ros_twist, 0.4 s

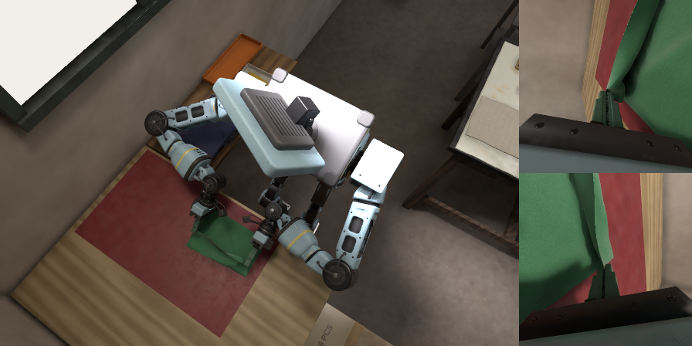R 485 -207 36, 74 2 -67, 67 2 74, 2. L 481 35 55, 94 2 -35, -35 -1 -94, 2. Base. Camera 684 223 1364, -36 -24 -90, -55 83 0

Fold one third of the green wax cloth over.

right_twist: {linear: {x: -0.017, y: 0.000, z: -0.024}, angular: {x: 0.00, y: 0.00, z: 0.00}}
right_gripper: {position: 0.001}
left_twist: {linear: {x: -0.023, y: -0.003, z: -0.021}, angular: {x: 0.00, y: 0.12, z: 0.01}}
left_gripper: {position: 0.000}
cmd_vel: {linear: {x: 0.000, y: 0.000}, angular: {z: 0.000}}
